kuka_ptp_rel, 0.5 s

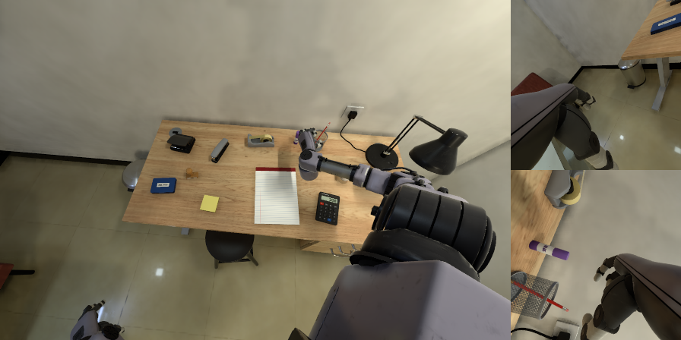R joints -23 43 94 130 67 -143, 299 -672 182, -18 -95 -26, 96 -23 18, 38, tips 15 10 116, 24 83 117, 5 44 74, -11 40 66, -27 38 59. L joints 5 12 87 13 -55 -1, 512 354 112, 0 0 -100, -100 0 0, 96, tips 15 12 123, 26 -105 124, 5 -106 125, -16 -106 122, -40 -102 103. Torso joints 565. Base. Head -54 63. Camera 197 -51 928, 27 -37 -89, -81 -58 0

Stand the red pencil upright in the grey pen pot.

R: PTP_REL {A1 -0.78, A2 -4.37, A3 10.22, A4 -1.67, A5 5.88, A6 -8.10}
R: GRIP(47.1)
R: SET_thumb({thumb_x -0.3, thumb_y -7.8, thumb_z 9.9})
R: SET_index({index_x 0.3, index_y 8.4, index_z 10.3})
